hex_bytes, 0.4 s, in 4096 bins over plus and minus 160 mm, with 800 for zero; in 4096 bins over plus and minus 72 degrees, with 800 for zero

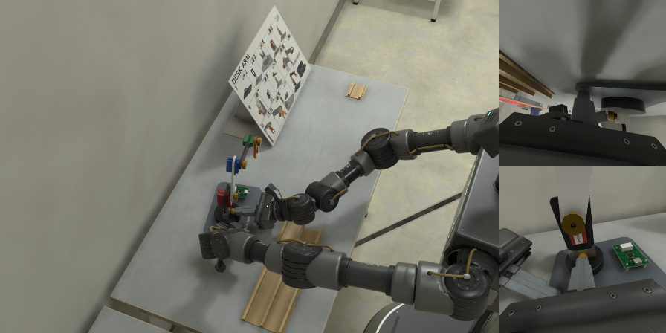R -89 1610 1100, -92 34 21, 22 0 97, 0. L -72 1631 1035, 40 69 61, -83 -2 56, 0. Base. Camera 1657, -3 78 62, 100 3 0

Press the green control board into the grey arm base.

7F97FF7828067FB806E1B7948077967FC7EB80FFDC804800801
